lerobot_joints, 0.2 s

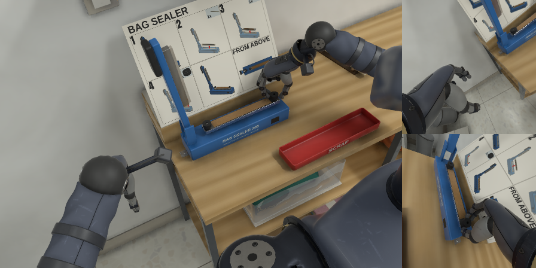R joints 59 37 -48 97 68 -76 -3, 582 -129 88, 0 -1 -100, 66 76 -1, 25, tips 17 28 124, 23 69 125, 6 68 124, -10 39 60, -21 39 54. L joints 68 98 -51 136 80 -71 42, 395 357 185, 0 0 -100, -100 0 0, 70, tips 15 -4 125, 24 -89 126, 6 -89 125, -10 -40 66, -22 -39 60. Torso joints 580. Base. Camera -74 310 810, 64 -19 -74, -41 -90 -12
{"right_j1.pos": 59.0, "right_j2.pos": 36.8, "right_j3.pos": -48.2, "right_j4.pos": 96.8, "right_j5.pos": 68.0, "right_j6.pos": -76.2, "right_j7.pos": -3.1, "right_grip.pos": 26, "right_thumb_x.pos": 17.2, "right_thumb_y.pos": 27.9, "right_thumb_z.pos": 123.6, "right_index_x.pos": 22.9, "right_index_y.pos": 68.6, "right_index_z.pos": 125.0, "right_middle_x.pos": 6.1, "right_middle_y.pos": 67.8, "right_middle_z.pos": 124.0, "right_ring_x.pos": -9.6, "right_ring_y.pos": 39.4, "right_ring_z.pos": 60.3, "right_little_x.pos": -21.4, "right_little_y.pos": 39.2, "right_little_z.pos": 54.4, "left_j1.pos": 68.0, "left_j2.pos": 98.3, "left_j3.pos": -51.2, "left_j4.pos": 136.1, "left_j5.pos": 80.4, "left_j6.pos": -71.1, "left_j7.pos": 42.1, "left_grip.pos": 73, "left_thumb_x.pos": 15.2, "left_thumb_y.pos": -4.2, "left_thumb_z.pos": 124.5, "left_index_x.pos": 23.7, "left_index_y.pos": -89.0, "left_index_z.pos": 125.6, "left_middle_x.pos": 6.0, "left_middle_y.pos": -89.5, "left_middle_z.pos": 125.3, "left_ring_x.pos": -9.9, "left_ring_y.pos": -40.0, "left_ring_z.pos": 65.6, "left_little_x.pos": -21.7, "left_little_y.pos": -38.8, "left_little_z.pos": 59.9, "t1.pos": 580.3, "forward.pos": 0.0, "left.pos": 0.0, "turn_left.pos": 0.0}

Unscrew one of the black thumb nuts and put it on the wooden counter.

{"right_j1.pos": 57.1, "right_j2.pos": 34.9, "right_j3.pos": -48.2, "right_j4.pos": 104.4, "right_j5.pos": 48.9, "right_j6.pos": -83.4, "right_j7.pos": 28.7, "right_grip.pos": 28, "right_thumb_x.pos": 16.2, "right_thumb_y.pos": 25.9, "right_thumb_z.pos": 123.6, "right_index_x.pos": 22.8, "right_index_y.pos": 68.6, "right_index_z.pos": 125.0, "right_middle_x.pos": 6.0, "right_middle_y.pos": 68.3, "right_middle_z.pos": 124.0, "right_ring_x.pos": -9.6, "right_ring_y.pos": 39.4, "right_ring_z.pos": 62.3, "right_little_x.pos": -20.4, "right_little_y.pos": 39.2, "right_little_z.pos": 56.4, "left_j1.pos": 68.0, "left_j2.pos": 98.3, "left_j3.pos": -51.1, "left_j4.pos": 136.0, "left_j5.pos": 80.5, "left_j6.pos": -71.3, "left_j7.pos": 42.1, "left_grip.pos": 73, "left_thumb_x.pos": 15.4, "left_thumb_y.pos": -3.8, "left_thumb_z.pos": 124.5, "left_index_x.pos": 23.7, "left_index_y.pos": -89.2, "left_index_z.pos": 125.5, "left_middle_x.pos": 6.0, "left_middle_y.pos": -89.6, "left_middle_z.pos": 125.3, "left_ring_x.pos": -9.9, "left_ring_y.pos": -40.1, "left_ring_z.pos": 66.2, "left_little_x.pos": -21.2, "left_little_y.pos": -39.0, "left_little_z.pos": 59.8, "t1.pos": 579.4, "forward.pos": -0.1, "left.pos": 0.0, "turn_left.pos": 0.0}
